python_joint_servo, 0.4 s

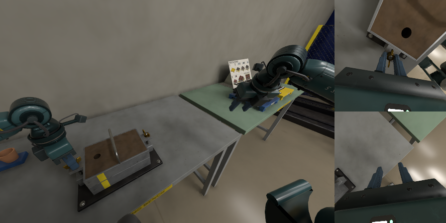R joints 119 88 -94 121 -96 93 49, 404 -414 241, 42 -12 -90, -29 -96 -1, 44. L joints 82 53 -75 113 -91 99 5, 418 221 122, 0 0 -100, -81 -58 0, 20. Torso joints 379. Base. Camera 115 -25 477, 80 -24 -55, -28 -96 0
right.servo_j([2.076, 1.532, -1.642, 2.116, -1.670, 1.631, 0.848])
right.gripper.move(0.044)
left.servo_j([1.427, 0.928, -1.310, 1.978, -1.592, 1.736, 0.088])
left.gripper.move(0.020)
torso.move(0.379)
base.move(0.000, 0.000, 0.000)

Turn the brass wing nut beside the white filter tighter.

right.servo_j([2.081, 1.530, -1.638, 2.113, -1.664, 1.639, 0.846])
left.servo_j([1.449, 0.933, -1.327, 1.980, -1.575, 1.725, -0.642])
left.gripper.move(0.010)
torso.move(0.376)
